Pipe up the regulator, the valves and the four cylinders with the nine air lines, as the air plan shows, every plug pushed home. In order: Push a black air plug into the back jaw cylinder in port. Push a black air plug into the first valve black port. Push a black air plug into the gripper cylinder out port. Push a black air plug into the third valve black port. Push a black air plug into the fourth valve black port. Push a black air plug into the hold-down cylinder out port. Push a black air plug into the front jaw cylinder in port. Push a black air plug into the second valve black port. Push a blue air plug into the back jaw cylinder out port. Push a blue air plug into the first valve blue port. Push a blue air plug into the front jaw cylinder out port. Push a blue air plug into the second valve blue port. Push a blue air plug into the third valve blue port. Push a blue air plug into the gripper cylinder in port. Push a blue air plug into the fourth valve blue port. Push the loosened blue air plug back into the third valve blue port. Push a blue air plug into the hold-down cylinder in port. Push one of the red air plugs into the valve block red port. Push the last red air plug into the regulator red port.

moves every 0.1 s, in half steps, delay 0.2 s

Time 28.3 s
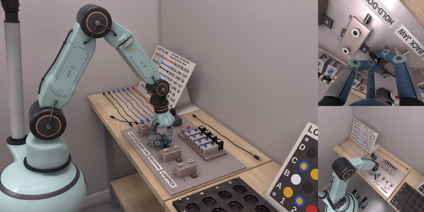C526 R505677531514599495447511584025t500518622i520511647m481511647e446546516

hold
Rt500499503
hold
R502504500
R502506502t500501498
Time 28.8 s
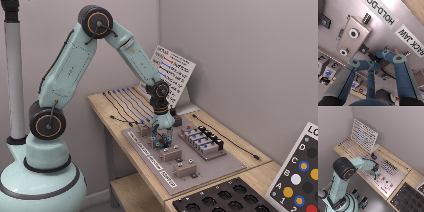C526 R505677531514599496447511584025t500516625i520511647m481511647e446547516

R502506504t500501497
R502506504t500501497
R502504502
hold
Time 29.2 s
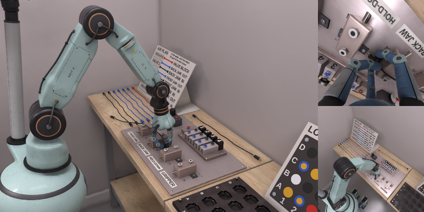C526 R506678531514599495447511584025t500517624i520511647m481511647e447548517

Rt500500501
hold
Rt500506493i492495500m508496500
Rt500507492i493496501m507496501
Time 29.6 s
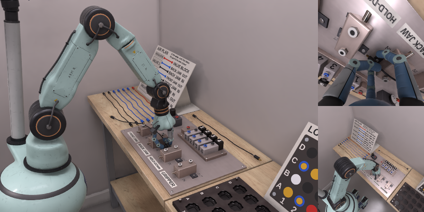C526 R506679531514599496447511584025t500517623i520511647m481511647e447548517

Ri493496501m507496501
Ri492496499m507496500
Rt500502495i493496499m508495499
Ri492496498m510494497
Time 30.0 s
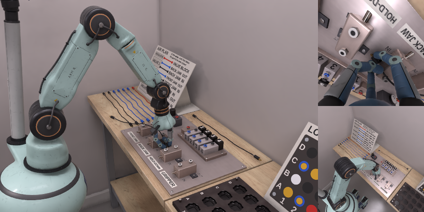C526 R506679531514599496447511584018t500522618i513507648m487507648e447548517

Rt500502495i490495497m511494496
Ri488495496
Rt500502497i487495494
Ri496499498
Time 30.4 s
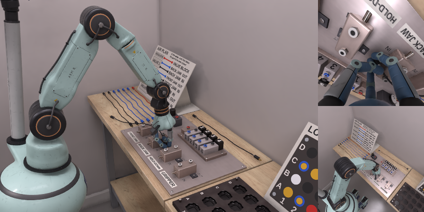C526 R506679531514599496447511584008t500523614i506502647m494501647e447548517

Rt500501500i500501499
Ri501502500
Rt500501497i501502500
Rt500501496m505499498
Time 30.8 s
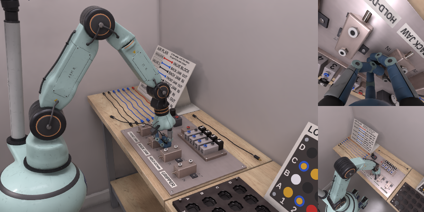C526 R506679531514599496447511584008t500523615i507503647m494501647e447548517

Rt500501496
hold
hold
Ri506505500m494505501
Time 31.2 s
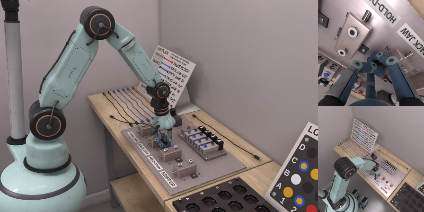C526 R506679531514599496447511584009t500524611i509504648m496501646e447548517

Rm494505500
Rt500500501i506505499m494505500
Rt500500502i506504499m493504500
Rm493504500
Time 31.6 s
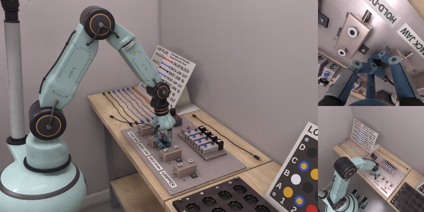C526 R506679531514599496447511584017t500524611i514508647m492504646e447548517

Rt500500499m492505501
Rt500500497
hold
Rt500500499m498501500
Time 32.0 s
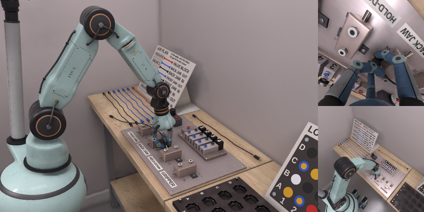C526 R506679531514599496447511584027t500524610i518511646m483510647e447548517

hold
Rt500500501
Rt500500501
Rt500500502
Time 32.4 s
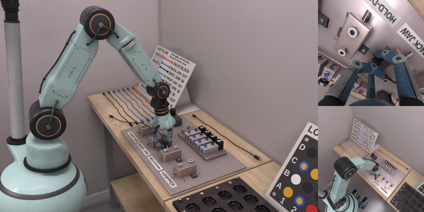C526 R506679531514599495447511584028t500524610i518511646m482510647e447548517

R500494500t500500502
R500484500t500500503
R500474498t500500503
R500466496
R500462496
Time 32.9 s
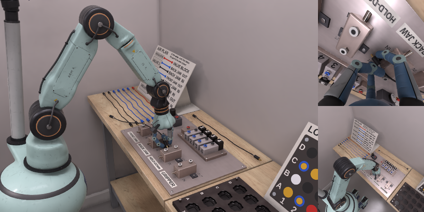C526 R506676531514599496447511584028t500524614i518511646m482510647e445546516

R500462498
R500470498
R500478498
R502488500
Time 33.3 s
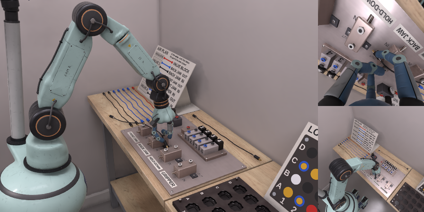C526 R506669531514599496447511584028t500524615i518511646m482510647e440543514

hold
R500500500
hold
Rt500497505
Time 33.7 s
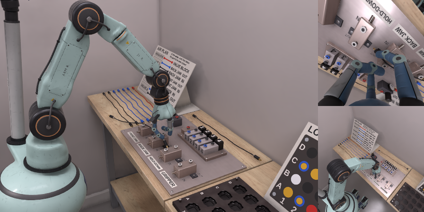C526 R506666530514599496447511584028t500524615i518511646m482510647e439542514

Rt500483521
Rt500483519
Rt500485513
Rt500486508
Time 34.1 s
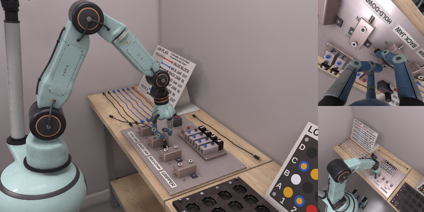C526 R506666530514599496447511584020t500512631i518511646m482510647e439542514

Rt500485507
Rt500485506
Rt500490502
Rt500491501
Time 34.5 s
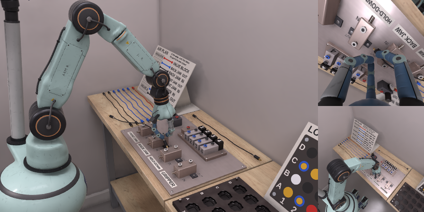C526 R506666530514599495447511584015t500495640i518511646m482510647e439542514

Rt500495499
Rt500492505
Rt500493506
Rt500495505
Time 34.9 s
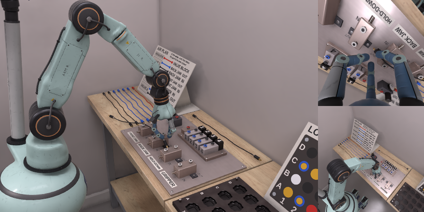C526 R506666530514599495447511584022t500485643i518511646m482510647e439542514

hold
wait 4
R498508502504502502500
R498514502507506505500
R498522504507508509500
